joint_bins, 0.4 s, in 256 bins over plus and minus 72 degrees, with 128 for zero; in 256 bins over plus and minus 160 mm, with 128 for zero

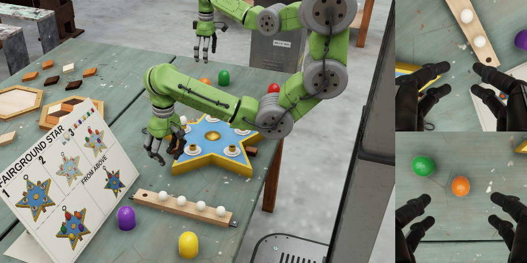R joints 22 17 37 48 134 128 22, 559 -387 176, 0 0 -100, 0 100 0, 82, tips 18 -49 147, 18 49 147, -18 49 147, -18 -49 147. L joints 9 -7 32 85 124 143 -8, 462 252 146, 0 -1 -100, 55 83 -1, 30, tips 18 23 146, 18 -23 147, -18 -22 146, -18 23 147. Torso joints 841. Base. Camera 30 1187 941, 28 -77 -57, -94 -34 0

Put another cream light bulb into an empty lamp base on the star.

128 128 128 128 128 128 128 166 128 128 128 128 128 128 128 128 128 128 128 128 140 135 110 129 141 109 172 60 128 128 128 128 128 128 128 128 128 128 128 128 128 128 128 128
